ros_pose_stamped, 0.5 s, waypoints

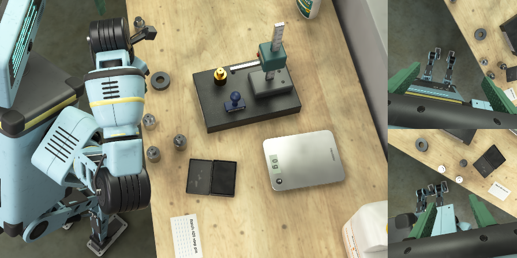R 239 -315 395, 8 -1 -100, -3 -100 1, 58. L 361 -56 398, 0 0 -100, 0 -100 0, 110. Camera -136 -826 1429, 32 28 -91, 59 -81 -4
right_pose: {position: {x: 0.2390, y: -0.3152, z: 0.3949}, orientation: {x: 0.999, y: -0.013, z: 0.038, w: 0.004}}
right_gripper: {position: 0.0581}
left_pose: {position: {x: 0.3613, y: -0.0556, z: 0.3985}, orientation: {x: 1.000, y: 0.001, z: 0.000, w: 0.001}}
left_gripper: {position: 0.1100}

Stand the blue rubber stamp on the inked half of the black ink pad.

right_pose: {position: {x: 0.3524, y: -0.3951, z: 0.2622}, orientation: {x: 0.977, y: -0.076, z: 0.197, w: 0.024}}
left_pose: {position: {x: 0.3615, y: -0.0560, z: 0.3985}, orientation: {x: 1.000, y: 0.001, z: 0.000, w: 0.000}}
